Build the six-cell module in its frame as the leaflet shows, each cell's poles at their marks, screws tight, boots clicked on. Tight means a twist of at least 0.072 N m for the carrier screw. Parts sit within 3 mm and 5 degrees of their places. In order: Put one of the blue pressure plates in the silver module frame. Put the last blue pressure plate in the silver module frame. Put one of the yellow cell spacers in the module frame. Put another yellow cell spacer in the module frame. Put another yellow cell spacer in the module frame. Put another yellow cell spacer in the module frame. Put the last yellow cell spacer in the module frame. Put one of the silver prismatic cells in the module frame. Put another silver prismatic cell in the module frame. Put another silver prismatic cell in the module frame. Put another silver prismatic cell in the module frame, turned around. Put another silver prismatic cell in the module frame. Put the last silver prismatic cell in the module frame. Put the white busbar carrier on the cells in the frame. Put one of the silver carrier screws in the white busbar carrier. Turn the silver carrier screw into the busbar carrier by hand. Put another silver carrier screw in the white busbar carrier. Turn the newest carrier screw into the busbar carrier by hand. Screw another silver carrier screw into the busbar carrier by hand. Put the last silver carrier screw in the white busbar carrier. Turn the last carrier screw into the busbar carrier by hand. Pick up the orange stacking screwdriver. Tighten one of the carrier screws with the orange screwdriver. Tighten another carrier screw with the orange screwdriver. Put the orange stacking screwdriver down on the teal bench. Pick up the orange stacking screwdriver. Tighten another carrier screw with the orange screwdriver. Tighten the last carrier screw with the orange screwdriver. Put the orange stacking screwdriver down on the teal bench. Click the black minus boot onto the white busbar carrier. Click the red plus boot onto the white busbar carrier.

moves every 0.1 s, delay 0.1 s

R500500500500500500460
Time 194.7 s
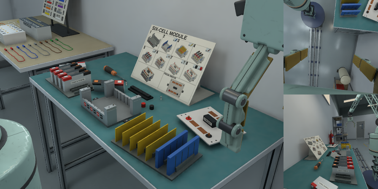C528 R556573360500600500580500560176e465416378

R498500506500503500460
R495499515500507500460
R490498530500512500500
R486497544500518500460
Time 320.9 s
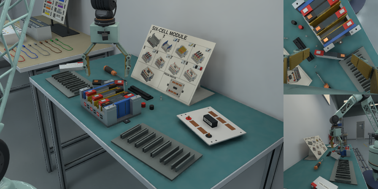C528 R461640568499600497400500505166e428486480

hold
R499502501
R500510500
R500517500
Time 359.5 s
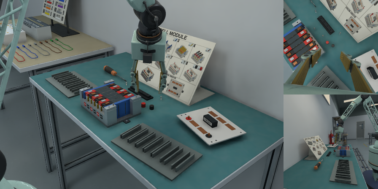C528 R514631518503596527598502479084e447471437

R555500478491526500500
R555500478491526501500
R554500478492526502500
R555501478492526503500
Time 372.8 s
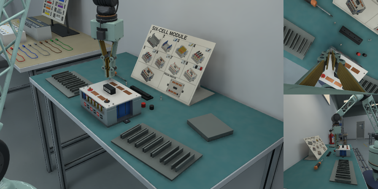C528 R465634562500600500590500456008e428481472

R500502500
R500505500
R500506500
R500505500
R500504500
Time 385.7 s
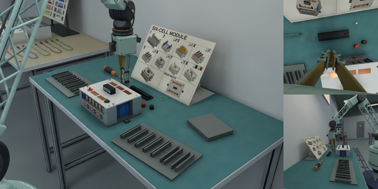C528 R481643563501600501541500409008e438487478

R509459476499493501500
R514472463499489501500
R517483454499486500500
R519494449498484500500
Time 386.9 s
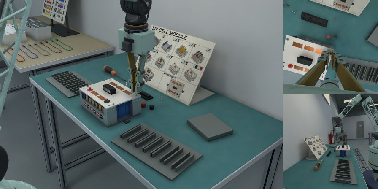C528 R496633523500600500575500434008e440474451

hold
hold
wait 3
R500502501
R500504501
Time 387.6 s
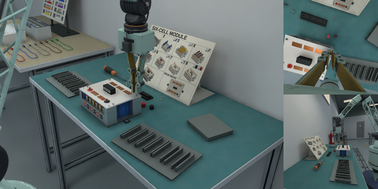C528 R496633523500600500575500434008e440474451

R500505500
R499505499
R500504500
R500504500
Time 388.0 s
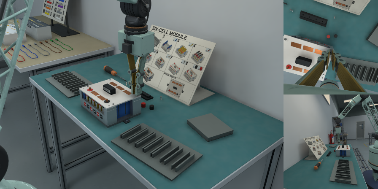C528 R496636523500600500575500434008e441475452

R500503500
R500504500
R500498500
hold
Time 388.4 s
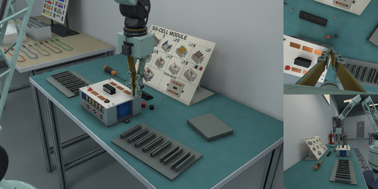C528 R496637523501600500575500434008e441475452

hold
hold
hold
hold
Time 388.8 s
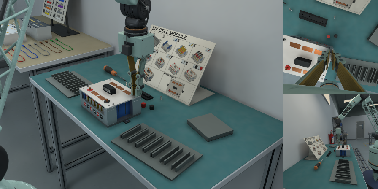C528 R496636523500600500575500434008e441475452

R500501500500513500500
R500501500500526500500
R500500500500532500500
R500500500500531500500
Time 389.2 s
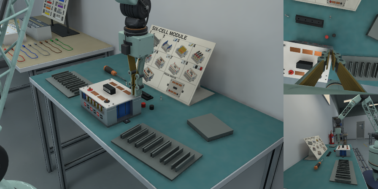C528 R496636523500600500557500418008e441475452

R500500500500531500500
R500500500501531500500
R500500500501532500500
R500500500500532500500
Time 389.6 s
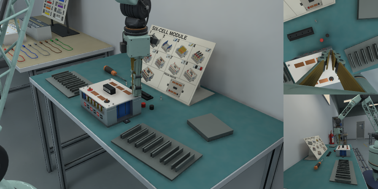C528 R496636523500600500514500401008e441475452

R500500500500532500500
R500500500500530500515
R500500500500519500503
R499501501
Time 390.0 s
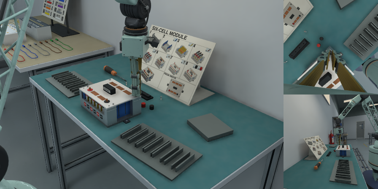C528 R496636523500600500469500405009e441475452

R495501502
R491502503
R491502503
R495501502
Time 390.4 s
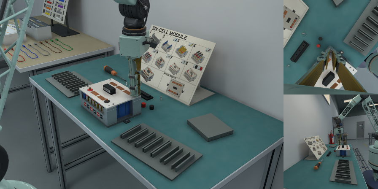C528 R494637524500600500467500406011e440475453

hold
hold
R498500495
R498501491
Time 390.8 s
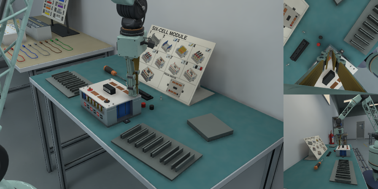C528 R493637524501600500467500405011e440475452

R503500490
R510500490
R514500489
R514501491
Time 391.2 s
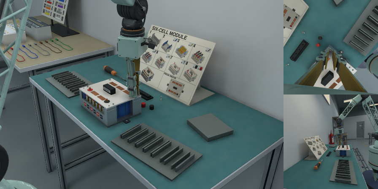C528 R495637522501600501468501405015e441474451

R512501500
R507500510498500500506
R499500513499500500500
R490501512
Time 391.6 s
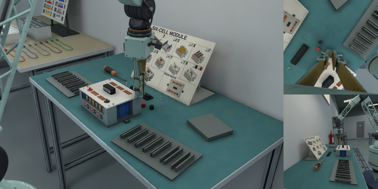C528 R499637523499600498468498405014e444476454

R485500511
R483501510
R487501501
R492501491
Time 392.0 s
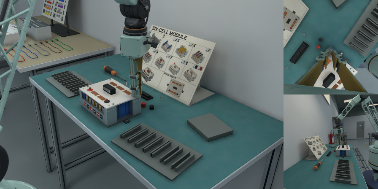C528 R494637524500600499467498406013e441475453

R499500488
R508500489
R514500489
R517501491
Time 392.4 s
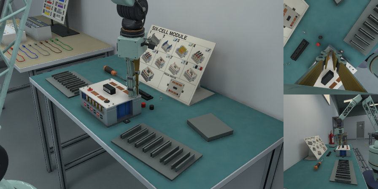C528 R494637523499600502468501405015e442475451

R514500500
R509500509
R499500512498500499514
R491501512
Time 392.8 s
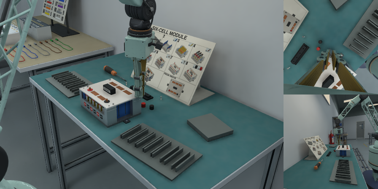C528 R499637522499600499467499405014e444476453

R485501512502500498497
R484502507
R486501496
R492501486
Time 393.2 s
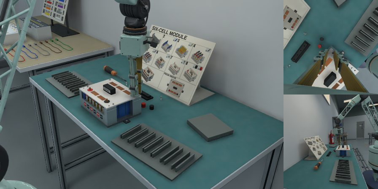C528 R494637525501600499468500405023e440475453

R501501486
R510501489
R514501489
R515501491
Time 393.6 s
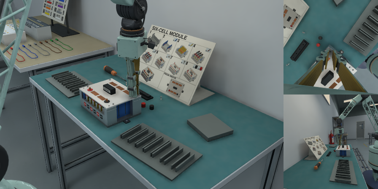C528 R495637522501600502468502405015e441474450

R512501500
R508501510498501501507
R498501513498500500500
R491501511
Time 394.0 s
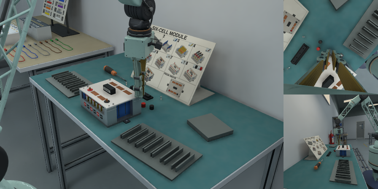C528 R499637523499600499467498406014e444477454

R485501512
R486501509
R488501500
R492501491
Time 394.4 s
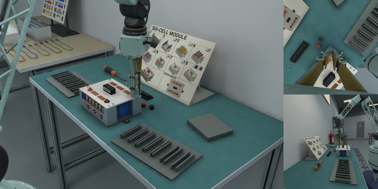C528 R494637524501600498467498406014e440475454

R501500488
R510500489
R514501489
R515501491
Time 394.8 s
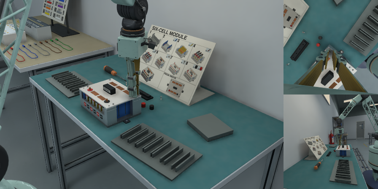C528 R495637522500600502468502405015e441474451

R512501500
R507501510
R498500513
R491501511
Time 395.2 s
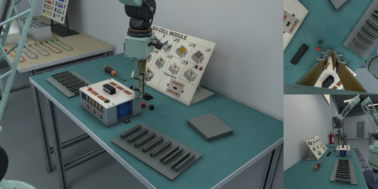C528 R499637523499600498468498405014e444477454

R485501511
R486501510
R488501501502500500500
R492501491
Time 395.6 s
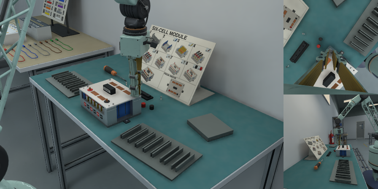C528 R494637525500600498467498406015e440475454

R501500487
R509500489
R514501489
R515501491
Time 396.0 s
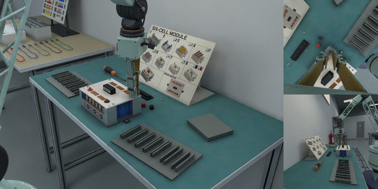C528 R495637522500600502468502405015e441474451

R513500500
R509501510
R500501513
R490501511
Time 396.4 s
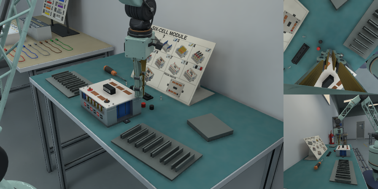C528 R499637523498600499468498405014e444477454

R484500507
R481501504
R487501501
hold
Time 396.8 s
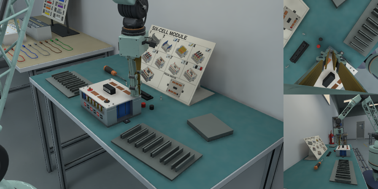C528 R493637524502600500468501405012e439474452

hold
R503492502500497501500
R507484507500492501519
R515482515500483500500
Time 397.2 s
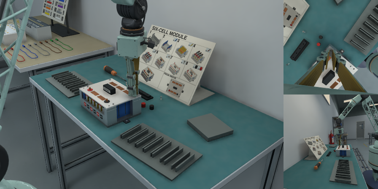C528 R494635525500600500471500404012e440474452

R521487523499474500500
R526493527500468500500
R528497529500466500500
R529500529500465500500
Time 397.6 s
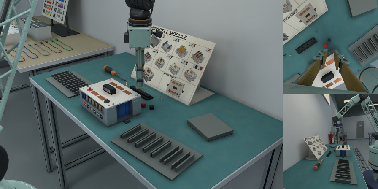C528 R503630534500600500509500400030e446479458

R528501530501465499500
R528503528501466499500
R528506528501467499500
R526517527501469499500
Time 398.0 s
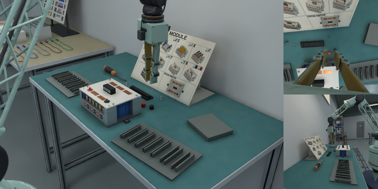C528 R514630546499600499556499417030e454487468

R522527522502473499500
R514538514502483499500
R507541506502492499500
R502534503
